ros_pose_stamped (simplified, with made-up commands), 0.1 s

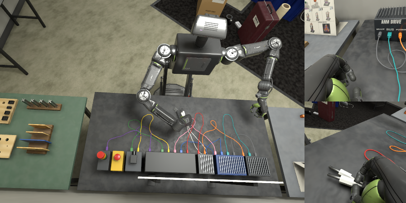R 370 -34 5, -35 -10 -93, -31 95 1, 0, tips 18 41 105, 19 57 107, 6 43 70, -10 41 62, -21 40 55. L 367 452 116, 24 -30 -92, -78 -63 0, 5, tips 18 -32 107, 18 -61 108, 7 -44 74, -10 -40 66, -22 -39 60. Base. Camera 790 -334 1258, -40 5 -92, -1 100 6
right_pose: {position: {x: 0.3700, y: -0.0343, z: 0.0053}, orientation: {x: 0.156, y: -0.970, z: 0.024, w: 0.185}}
right_gripper: {position: 0.0000}
right_thumb: {thumb_x: 0.0179, thumb_y: 0.0413, thumb_z: 0.1054}
right_index: {index_x: 0.0186, index_y: 0.0572, index_z: 0.1065}
right_middle: {middle_x: 0.0062, middle_y: 0.0433, middle_z: 0.0699}
right_ring: {ring_x: -0.0095, ring_y: 0.0406, ring_z: 0.0616}
right_little: {little_x: -0.0207, little_y: 0.0397, little_z: 0.0552}
left_pose: {position: {x: 0.3669, y: 0.4521, z: 0.1160}, orientation: {x: 0.885, y: -0.424, z: 0.176, w: 0.084}}
left_gripper: {position: 0.0054}
left_thumb: {thumb_x: 0.0180, thumb_y: -0.0320, thumb_z: 0.1068}
left_index: {index_x: 0.0182, index_y: -0.0610, index_z: 0.1077}
left_middle: {middle_x: 0.0065, middle_y: -0.0439, middle_z: 0.0737}
left_ring: {ring_x: -0.0100, ring_y: -0.0401, ring_z: 0.0657}
left_little: {little_x: -0.0215, little_y: -0.0389, little_z: 0.0596}
base: {forward: 0.0000, left: 0.0000, turn_left: 0.000}

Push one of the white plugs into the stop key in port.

right_pose: {position: {x: 0.3751, y: -0.0380, z: 0.0279}, orientation: {x: 0.156, y: -0.970, z: 0.024, w: 0.186}}
right_gripper: {position: 0.0004}
right_thumb: {thumb_x: 0.0179, thumb_y: 0.0448, thumb_z: 0.1039}
right_index: {index_x: 0.0186, index_y: 0.0542, index_z: 0.1055}
right_middle: {middle_x: 0.0062, middle_y: 0.0433, middle_z: 0.0669}
right_ring: {ring_x: -0.0095, ring_y: 0.0406, ring_z: 0.0587}
right_little: {little_x: -0.0204, little_y: 0.0398, little_z: 0.0541}
left_pose: {position: {x: 0.3668, y: 0.4522, z: 0.1161}, orientation: {x: 0.884, y: -0.424, z: 0.176, w: 0.084}}
left_gripper: {position: 0.0053}
left_thumb: {thumb_x: 0.0179, thumb_y: -0.0321, thumb_z: 0.1068}
left_index: {index_x: 0.0181, index_y: -0.0608, index_z: 0.1076}
left_middle: {middle_x: 0.0065, middle_y: -0.0443, middle_z: 0.0731}
left_ring: {ring_x: -0.0100, ring_y: -0.0400, ring_z: 0.0657}
left_little: {little_x: -0.0210, little_y: -0.0390, little_z: 0.0590}
base: {forward: 0.0001, left: 0.0000, turn_left: 0.000}
